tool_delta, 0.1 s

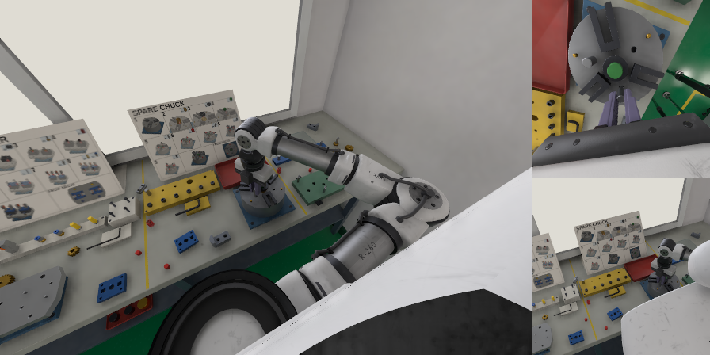R -38 482 370, 0 100 0, 83 0 -56, 12. Base. Head -26 49. Camera 1451, 0 75 66, 100 0 0

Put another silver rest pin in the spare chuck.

R499500504500500500488 B500500500
